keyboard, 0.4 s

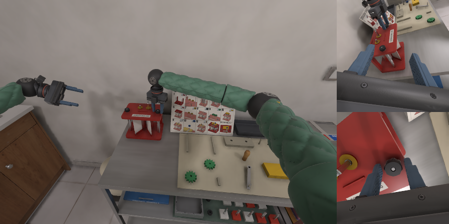R -61 503 706, 0 100 1, 92 1 -38, 41. L -449 367 624, 95 31 8, -11 55 -83, 65. Base. Camera 1564, 0 59 81, 100 0 0

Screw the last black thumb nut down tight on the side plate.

R> s1 q45
